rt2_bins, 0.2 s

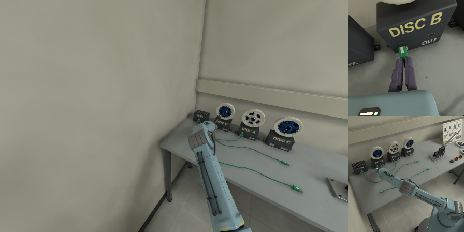R 853 -156 46, 68 -56 -47, -63 -78 0, 6. Base. Camera 30 186 625, 87 1 -50, 1 -100 0

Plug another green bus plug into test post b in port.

0 132 126 127 128 128 128 255 128 128 128
